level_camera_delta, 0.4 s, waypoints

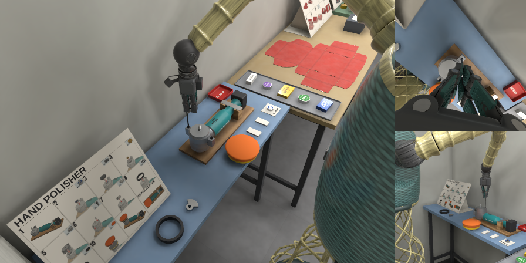R -55 723 857, 0 100 0, 12 0 99, 4. Base. Camera 929, -3 71 71, 100 4 0

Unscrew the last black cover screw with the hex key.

R491500490500598500496
